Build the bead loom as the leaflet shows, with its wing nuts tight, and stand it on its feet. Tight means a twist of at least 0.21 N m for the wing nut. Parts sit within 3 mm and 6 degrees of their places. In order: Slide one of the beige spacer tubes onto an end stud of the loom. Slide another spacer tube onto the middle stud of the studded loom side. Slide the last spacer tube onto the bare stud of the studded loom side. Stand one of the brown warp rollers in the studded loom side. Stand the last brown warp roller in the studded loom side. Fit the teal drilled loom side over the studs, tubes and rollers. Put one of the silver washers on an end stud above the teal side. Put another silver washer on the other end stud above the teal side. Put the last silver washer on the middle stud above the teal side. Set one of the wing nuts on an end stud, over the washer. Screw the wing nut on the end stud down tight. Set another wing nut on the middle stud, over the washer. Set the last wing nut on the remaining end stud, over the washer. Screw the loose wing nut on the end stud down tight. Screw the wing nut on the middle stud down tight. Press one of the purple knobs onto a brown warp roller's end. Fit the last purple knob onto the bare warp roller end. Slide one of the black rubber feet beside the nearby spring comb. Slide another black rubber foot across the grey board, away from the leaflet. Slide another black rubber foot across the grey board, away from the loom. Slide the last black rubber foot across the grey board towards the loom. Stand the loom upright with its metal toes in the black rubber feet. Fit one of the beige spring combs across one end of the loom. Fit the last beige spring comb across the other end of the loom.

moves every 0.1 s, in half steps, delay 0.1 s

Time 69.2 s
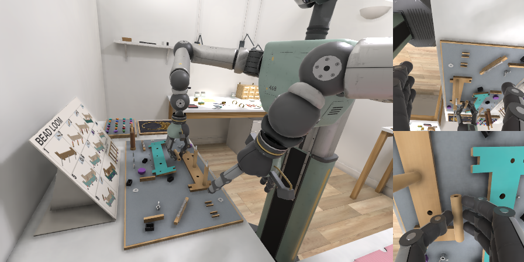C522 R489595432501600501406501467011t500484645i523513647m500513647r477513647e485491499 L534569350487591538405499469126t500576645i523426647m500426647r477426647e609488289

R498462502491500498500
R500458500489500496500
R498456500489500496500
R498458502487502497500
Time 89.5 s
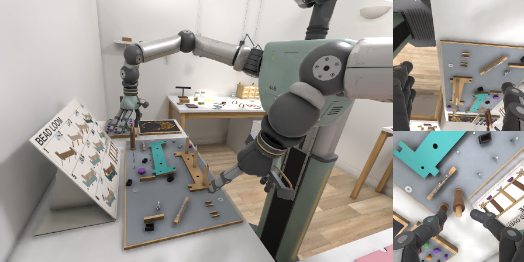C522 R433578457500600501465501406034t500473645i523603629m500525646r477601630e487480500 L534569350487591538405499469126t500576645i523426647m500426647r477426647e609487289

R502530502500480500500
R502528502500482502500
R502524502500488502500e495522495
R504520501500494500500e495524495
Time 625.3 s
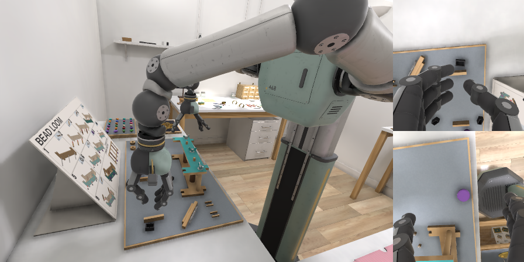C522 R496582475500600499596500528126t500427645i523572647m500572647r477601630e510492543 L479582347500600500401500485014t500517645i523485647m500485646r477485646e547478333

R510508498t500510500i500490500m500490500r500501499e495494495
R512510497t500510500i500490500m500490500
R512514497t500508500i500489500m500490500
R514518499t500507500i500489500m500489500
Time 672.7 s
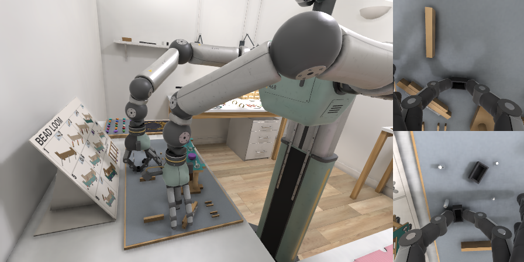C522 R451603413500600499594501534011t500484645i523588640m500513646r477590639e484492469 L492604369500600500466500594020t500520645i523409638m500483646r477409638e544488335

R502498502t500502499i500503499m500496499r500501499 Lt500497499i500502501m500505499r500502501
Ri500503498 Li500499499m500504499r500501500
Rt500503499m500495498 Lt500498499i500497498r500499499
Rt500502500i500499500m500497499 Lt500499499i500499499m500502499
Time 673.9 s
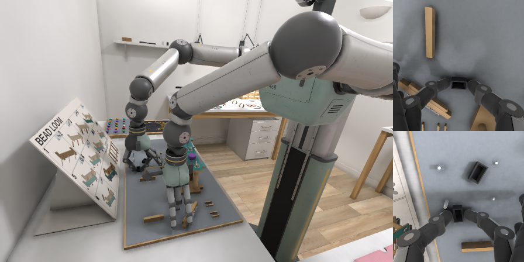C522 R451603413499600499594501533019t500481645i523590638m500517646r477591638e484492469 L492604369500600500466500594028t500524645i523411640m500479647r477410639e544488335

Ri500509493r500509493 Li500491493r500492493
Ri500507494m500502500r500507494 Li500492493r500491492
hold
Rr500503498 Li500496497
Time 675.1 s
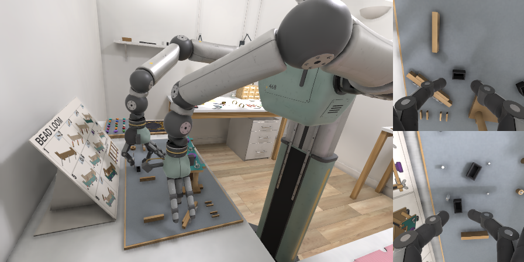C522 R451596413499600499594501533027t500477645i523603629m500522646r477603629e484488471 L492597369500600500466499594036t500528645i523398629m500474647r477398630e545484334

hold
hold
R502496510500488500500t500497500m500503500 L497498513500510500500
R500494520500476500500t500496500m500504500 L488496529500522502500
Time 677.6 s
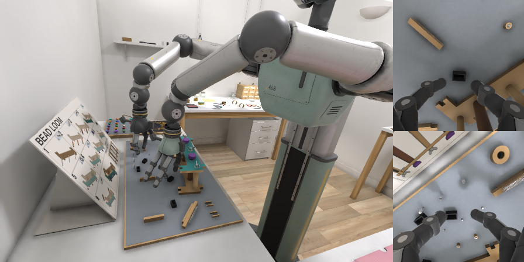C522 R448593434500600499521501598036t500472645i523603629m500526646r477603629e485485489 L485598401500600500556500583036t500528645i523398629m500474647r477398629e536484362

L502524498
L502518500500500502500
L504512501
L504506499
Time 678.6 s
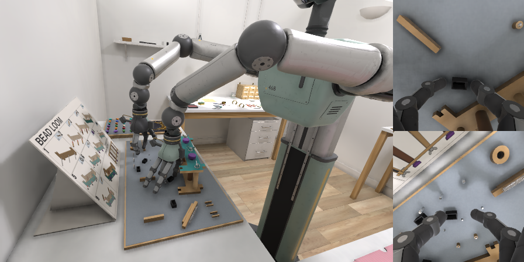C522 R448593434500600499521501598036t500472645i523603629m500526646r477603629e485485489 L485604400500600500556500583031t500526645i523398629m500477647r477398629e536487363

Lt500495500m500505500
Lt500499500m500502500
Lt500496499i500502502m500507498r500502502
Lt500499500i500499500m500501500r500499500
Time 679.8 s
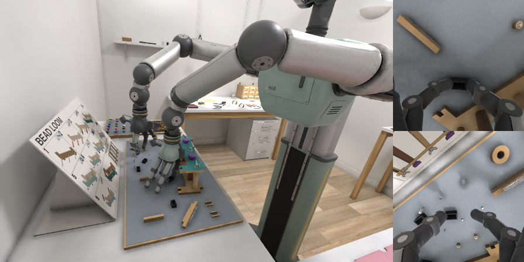C522 R448593434500600499521501598036t500472645i523603629m500526646r477603629e485485489 L485604400500600500556500583019t500520645i523405636m500484646r477407637e536487363

L501498494500496500500t500497499i500501501m500504499
L498498480500486500500i500498499r500501501
L493496469500478500500i500499499r500497498
L490496465500476500500i500497498r500496497
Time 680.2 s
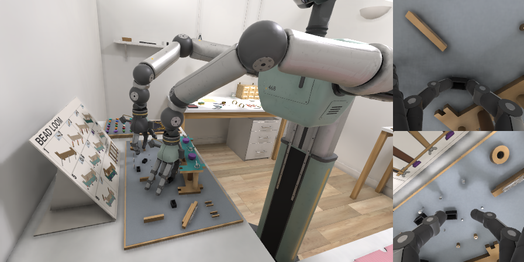C522 R448593434500600499521501598036t500472645i523603629m500526646r477603629e485485489 L484604398500600500550500587020t500520645i523407637m500483646r477410639e536488362

L490498465500476500500r500495496
L491498467500476500500t500498500m500504499
L491496467500474500500i500496497r500497497
L491496467500474500500
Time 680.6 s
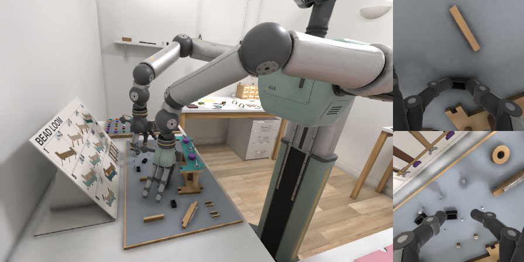C522 R448593434500600499521501598036t500472645i523603629m500526646r477603629e485485490 L481603390500600500531500595020t500521645i523406636m500483647r477409638e537489357

L490498465500474502500i500498498m500503499r500495496
L492498463500476502500t500498499i500498498r500494495
L492498465500476500500i500497498m500502499r500493495
L490498465500474500500t500499499
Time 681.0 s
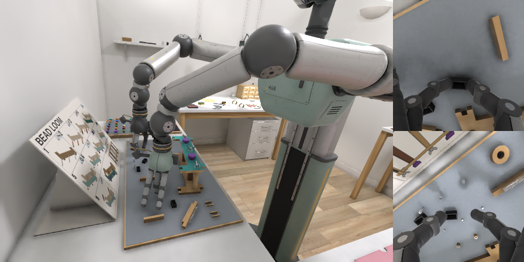C522 R448593434500600499521501598036t500472645i523603629m500526646r477603629e485485490 L478603382499600500512500599021t500521645i523406636m500483647r477407637e537491353

L491498467500474500500i500495496m500501500r500494495
L491498467500476500500t500498499m500504499
R503498497 L490496465500476500500t500495499i500501500m500507498r500499499
R507502494 L492496465500474500500i500503503m500508497r500501501
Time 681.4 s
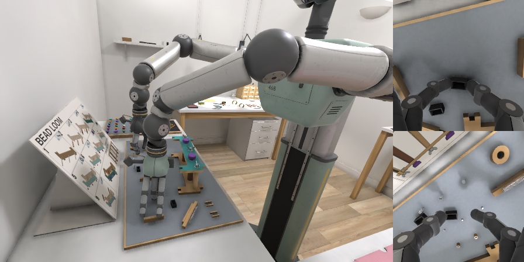C522 R448593434500600499521501598036t500472645i523603629m500526646r477603629e485485489 L476603375500600500493500600020t500521644i523402633m500483647r477405635e538493351

R512504489 L493498467500474500500i500505504r500502501
R517506486 L493498467500474500500i500507505m500506498r500501501
R519508486 L491500467498478502500t500496499i500504503m500505499
R519508484 L491500467498482502500t500497499i500501500m500504499r500501501
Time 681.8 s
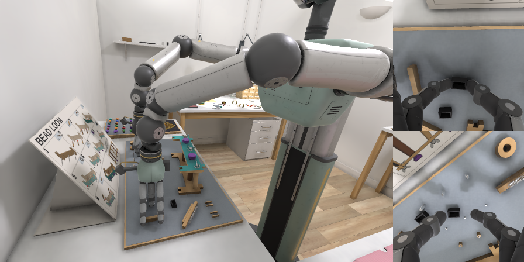C522 R450595432500600499521501598036t500472645i523603629m500526646r477603629e484486488 L474603369500600500476500597019t500520645i523408638m500483646r477406637e538494349

R517506484 L491502467500486500500i500500499m500504499r500499499
R515504486 L493502467500490500500t500498499m500503499r500498498
R512502491 L494500475500494500500i500498499r500496497
R507500496 Lt500499500i500497498m500502500r500495496
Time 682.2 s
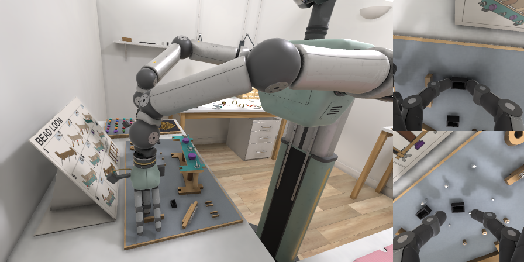C522 R453597429500600499521501598036t500472645i523603629m500526646r477603629e484487487 L471604362499600500467500594020t500521645i523409637m500483647r477408638e538496349

L503498497i500496498m500502499r500494495
Lt500498500m500504499
Li500499499m500503499
R502506502 Lt500499500m500501500r500498499
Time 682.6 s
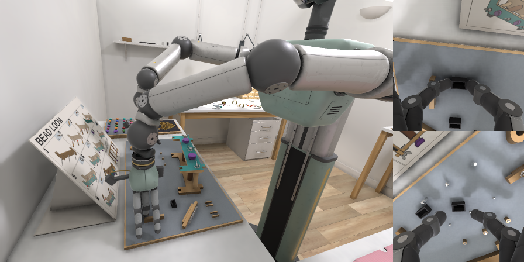C522 R453597429500600499521501598036t500472645i523603629m500526646r477603629e484487487 L471604361499600500466500594021t500521645i523404635m500483647r477405636e538497349

R502518502 Lt500500499i500501501m500499500r500499500
R503522503 L504500499t500501500
R502520502 Lt500501500m500499500
R504514501500502500500 Lt500502500m500499500
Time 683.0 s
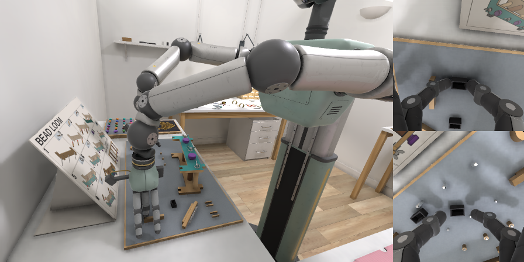C522 R453601429500600499521501598036t500472645i523603629m500526646r477603629e484490486 L471604361499600500466500594023t500522645i523405635m500482647r477405636e538497349

R504508499 Lt500502500m500498500
R502502500 Lt500503500m500497500
Lt500502500i500496497m500496500r500496497
Lt500501500r500494495
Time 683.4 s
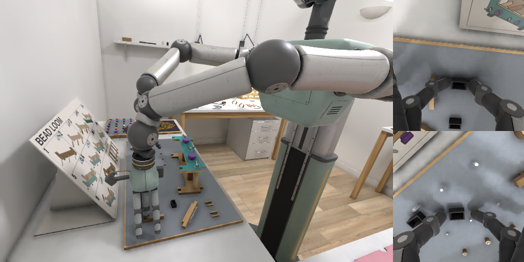C522 R453603429501600499522501598036t500472645i523603629m500526646r477603629e484491486 L471604361499600500466500594027t500524645i523405635m500480647r477405636e538497349

Li500496497
Li500496497
Lm500498500
L505498497m500497500
R503498497 Li500498498
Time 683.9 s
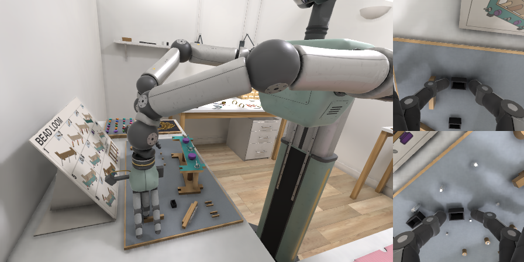C522 R453603429501600499522501598036t500472645i523603629m500526646r477603629e484491486 L471604361499600500466500594028t500524645i523401632m500479646r477401633e538497349

L505498497
Li500499499m500496501
hold
hold
Rt500504500m500497500 L504492499m500495501
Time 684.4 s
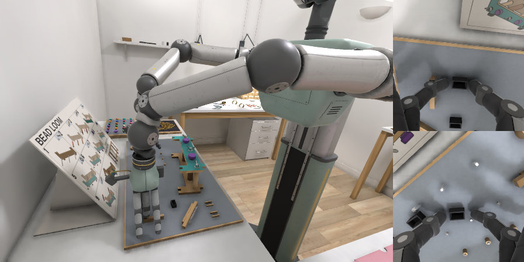C522 R453603429501600499522501598036t500472645i523603629m500526646r477603629e484491486 L471604361499600500466500594028t500524645i523402633m500479646r477401633e538497348

Rt500506500m500495500 L504482499
L504468499
Rt500505500m500495500 L504460501m500501500r500497498
Rt500502500m500498500 L504470501i500496496m500503500r500497497
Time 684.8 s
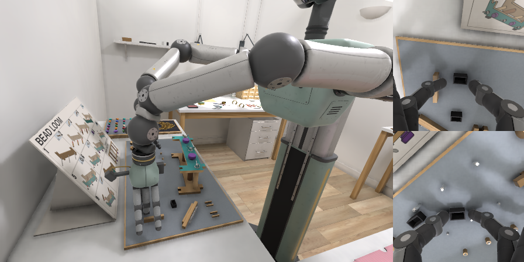C522 R453603429501600499521501598025t500478645i523603629m500521646r477603629e484491486 L471598361499600500466500594032t500524645i523402633m500475647r477401632e539493347

Rt500505498i500499501m500493498r500499501 L504488501r500497497
Rt500502500i500500499m500498500r500500499
Rt500503499i500499500m500497499r500499500 Li500498498
R503496497500498500500t500506499i500498502m500493498r500498502 Li500495496
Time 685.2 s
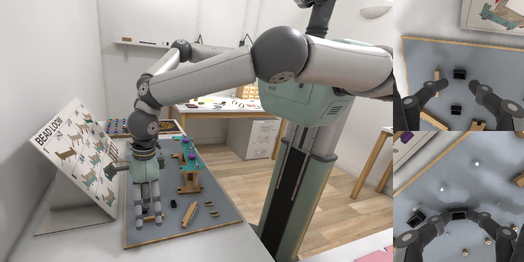C522 R453603429501600499522501598021t500480645i523600631m500519646r477600631e484491486 L471597361499600500466500594029t500524645i523403634m500477647r477398630e539492347

R508496490500492500500t500508497i500496504m500488496r500496503
R512496481500488500500i500494504r500494504
R513498477500486500500t500507498i500493505r500493505
R513498477500484500500t500506498i500493505m500491497r500493505
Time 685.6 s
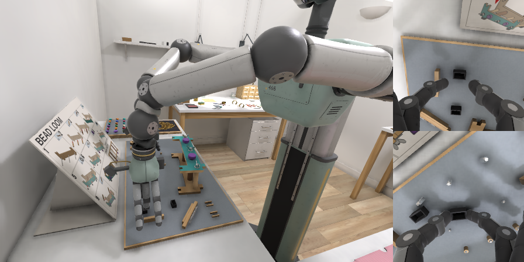C522 R455603426501600499514501599019t500481644i523593637m500518646r477594636e484491483 L471597361499600500466500594029t500524645i523399630m500477647r477398629e539492347

R512498479500478500500t500505499i500493504m500492498r500493504
R511498483500474500500i500493504r500493504
R509498484500472500500i500495503m500493498r500494504
R509498486500470500500t500504499i500495503r500494503
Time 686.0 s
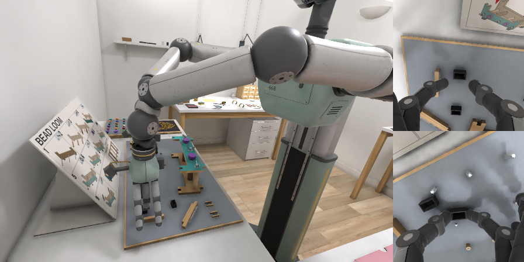C522 R457603422501600499498501600019t500481645i523586641m500518646r477586641e484490480 L471597361499600500466500594029t500524645i523398630m500477647r477398629e539492347

R509498486500470502500t500503499i500498501m500495498r500498501
R511498485500472500500t500502499i500502499m500497499r500502498
R511498483500476500500i500506496r500507496e499510486
R511498483498480500500t500501499i500508495m500498499r500508495e499514488
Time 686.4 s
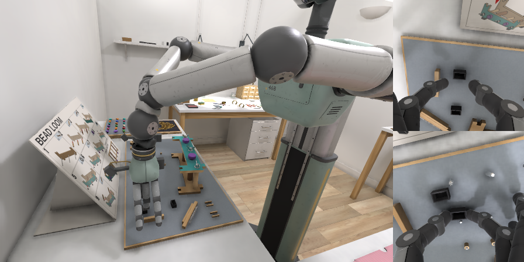C522 R458603419501600500477501597020t500481645i523585642m500518646r477584642e484489477 L471597361499600500466500594029t500524645i523398630m500477647r477398629e539492347

R514498481500486500500t500502499m500496499r500507496
R518498478500492500500t500504499i500503498m500494498r500503498
R519498475500494500500t500506498i500498501m500491497r500498501
R518498478500494500500i500493504m500490497r500493504
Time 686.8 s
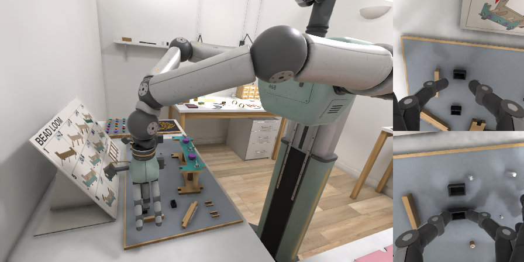C522 R461603415501600499468501595020t500481645i523591638m500518646r477591638e484490475 L471597361499600500466500594029t500524645i523398630m500477647r477398629e539491347

R516496478r500493504
R517498482500496500500i500493504m500491497r500494504
R520498496i500494503m500492498r500494503
R524498507t500505499i500496502m500493498r500496502
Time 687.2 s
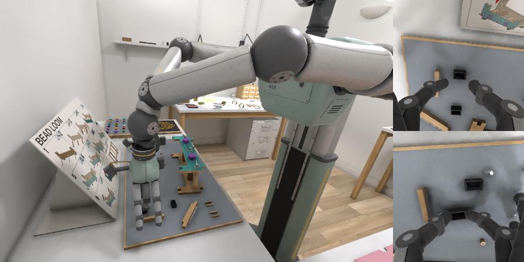C522 R465603411502600500464501593019t500481644i523583643m500518646r477583643e484490471 L471597361499600500466500594029t500524645i523398630m500477647r477398629e539491347

R523498513i500499501r500498501
R524498515t500504499i500501500m500494498r500501500
R521498514t500503499i500503499r500503499
R519498514i500504498m500496498r500505498
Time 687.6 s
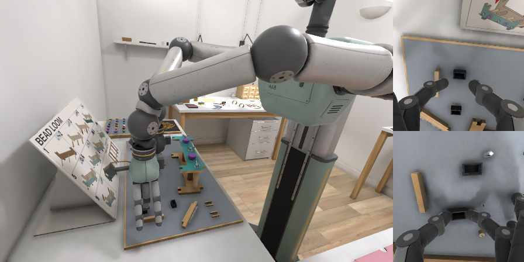C522 R469603413501600499464501593019t500481645i523582643m500518646r477582643e484490474 L471597361499600500466500594029t500524645i523398630m500477647r477398629e539491347

R516498519t500502499i500506497m500496499r500506497
R515498523i500506496m500497499r500506496
R511498524t500503499m500494498
R511498522t500504499i500501499m500493498r500501499
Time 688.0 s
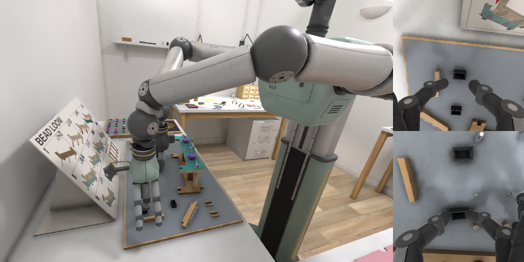C522 R472603418501600499464501593020t500481645i523589640m500518646r477589639e484489480 L471597361499600500466500594029t500524645i523398630m500477647r477398629e539491347

R507498513t500505499i500498501m500492498r500497501
Ri500495503r500495503
R504498499i500495503r500495503
Rt500504499m500494498
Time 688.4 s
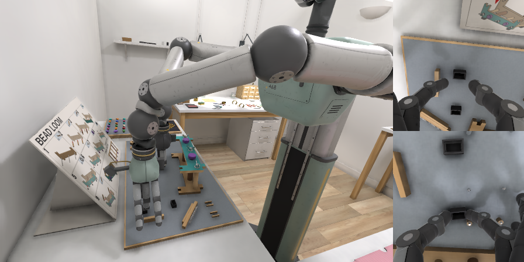C522 R473603420502600499464501593019t500481645i523585641m500518646r477585641e484489482 L471597361499600500466500594029t500524645i523398630m500477647r477398629e539492347

Rt500502499i500501500m500496499r500501500
R500498500500502502500i500505497m500497499r500505497
Rt500501499i500507496m500498499r500507496
R502498500500502500500i500507495r500508495
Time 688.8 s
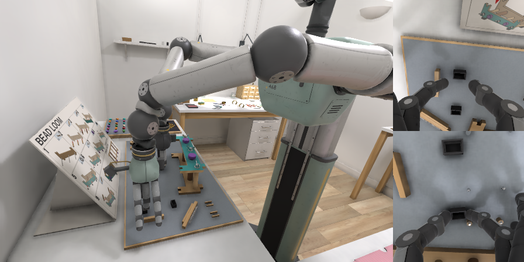C522 R472603420501600499465501594020t500480645i523587640m500518646r477587641e484489482 L471597361499600500466500594029t500524645i523398630m500477647r477398629e539492347

R502498500i500506496r500507495
Rt500504499i500503498m500494498r500503498
Rt500507498i500497502m500490497r500498501
Rt500506499m500492498r500496503
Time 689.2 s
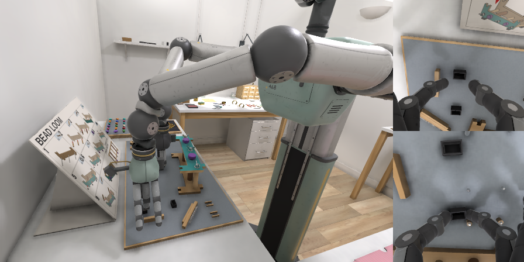C522 R472603420501600499466501594020t500480645i523594636m500518646r477594636e484489482 L471597361499600500466500594029t500524645i523398630m500477647r477398629e539491347

Rt500501500i500499501m500498500r500499501
Rt500499500i500502498m500501500r500502499
Rt500498500m500501500
Rm500501500
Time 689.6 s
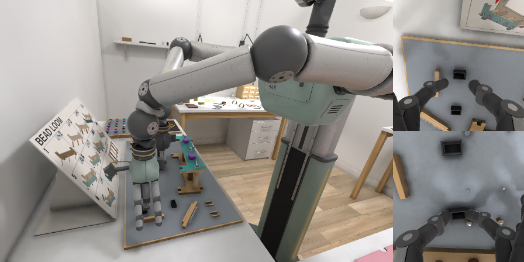C522 R472603420501600499466501594022t500480645i523592637m500519647r477594637e484489482 L471597361499600500466500594029t500524645i523398630m500477647r477398629e539491347

Rt500498500m500502500
Rt500497500i500501500m500503500
Rt500495500i500502499m500504500r500501499
Ri500505496m500504500r500505496
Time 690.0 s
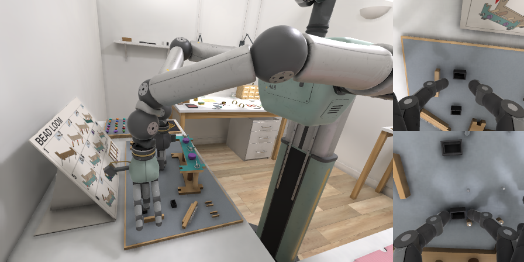C522 R472603420501600499466501594026t500477645i523594636m500521647r477594636e484489482 L471597361499600500466500594029t500524645i523398630m500477647r477398629e539491347

Ri500506495r500506495
Rt500498500i500507495r500506495
Ri500505496r500504496
Rr500503497
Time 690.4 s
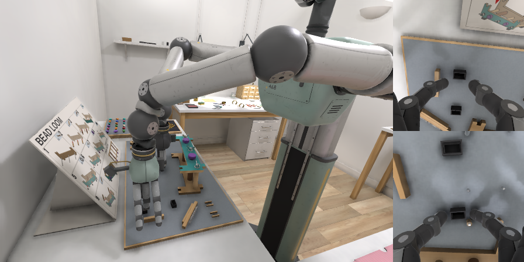C522 R472603420501600499466501594033t500474645i523601631m500524647r477600632e484489482 L471597361499600500466500594029t500524645i523398630m500477647r477398629e539491347

Ri500501499
hold
R502490500
R502480500
R502462500
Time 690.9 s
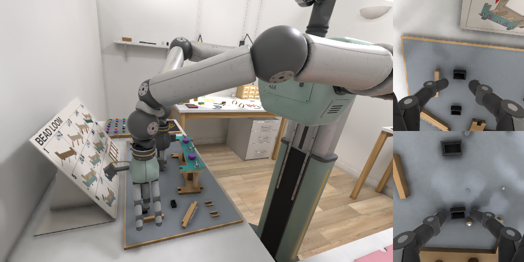C522 R472601420501600499466501594033t500473645i523602629m500525647r477602629e484488482 L471597361499600500466500594029t500524645i523398630m500477647r477398629e539491347

R504450501
R502462502
hold
R502496500
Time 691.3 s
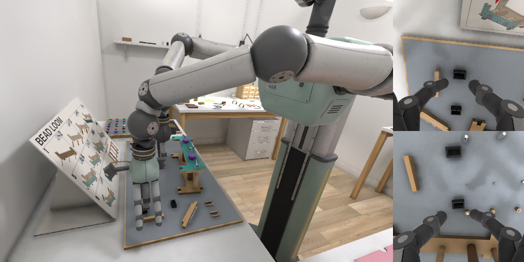C522 R472594420501600499466501594033t500473645i523602629m500525647r477602629e484484484 L471597361499600500466500594029t500524645i523398630m500477647r477398629e539491347

hold
R502494500500502500500 L504494499500498500500e498510502
R498480500500512500500 L507472505500490500500
R494462501500522500500 L512446510500482500500
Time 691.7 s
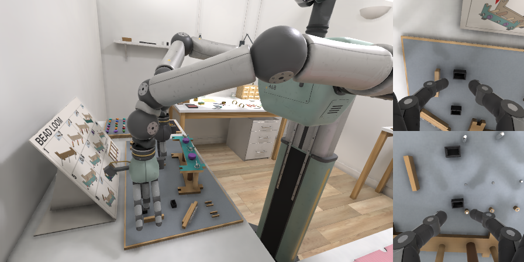C522 R472594420501600499466501594033t500473645i523602629m500525647r477602629e484484484 L471596361499600500466500594029t500524645i523398630m500477647r477398629e539492347

R491446504500530500500e504472507 L515424513500474500500
R488438509500536500500 L518416517500470500500
R486434511500538500500 L519418520500468500500
R488436511500538500500 L522432526500468500500
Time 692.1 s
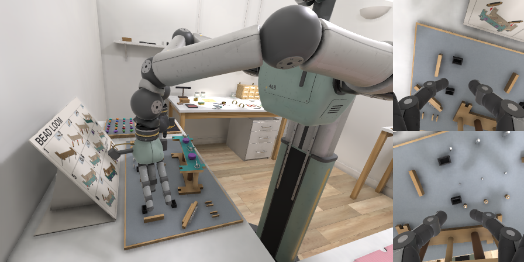C522 R469582422501600499491501600033t500473645i523602629m500525647r477602629e486478489 L473580364499600500447500585029t500524645i523398630m500477647r477398629e542481343

R488444511502538500500 L526458535500466500500e508472498
R488458511502538500500 L532482542502464500500e504484501
R490468508500538500500 L535490548502464500500e501486506
R490472508500538500500e506480501 L535492548500462500500e500488508
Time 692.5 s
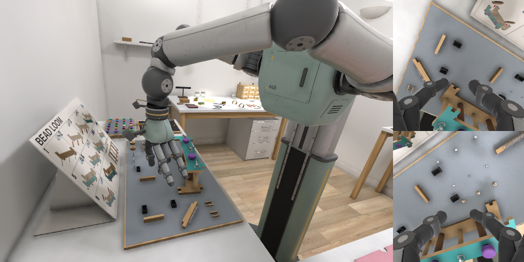C522 R466572424501600499516501599033t500473645i523602629m500525647r477602629e487475491 L478572371499600500429499571029t500524645i523398630m500477647r477398629e543477341

R490474510502538500500e507472494 L535492550500462500500e498492509
R490476510502538502500e505482497 L537496549502462498500e498490511
R492476508500536502500e502492502 L537496547502462500500e498492511
R492476508500536500500e502494502 L537494547500462500500e499490513
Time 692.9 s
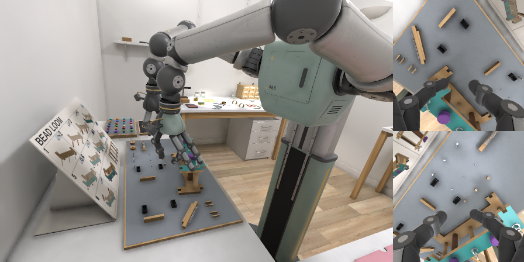C522 R463566427500600499547501588033t500473645i523602629m500525647r477602629e488470493 L486571383500600500410500544029t500524645i523398630m500477647r477398629e544473343

R492476508500536500500e505482497 L535492550500462500500e497488515
R492476508500538500500e505480495 L537490549500462500500e495494513
R492476508500538500500e503488497 L537490547500462500500e494502511
R490476508500536500500e504492499 L535492546502464500500e495496515
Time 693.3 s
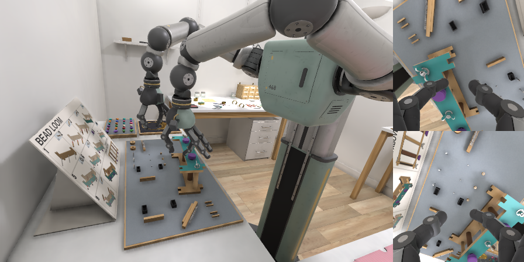C522 R461562429500600499567501574033t500473645i523602629m500525647r477602629e489467494 L493570393499600499402499521029t500524645i523398630m500477647r477398629e544471345

R490476508500536500500e507482496 L534492544502464500500e496488521
R490476510500538500500e507480494 L532490542500464500500e496494519
R490474510500538500500 L532494542500466500500e494502518
R490476510502538500500 L528498535502472500500e494500518
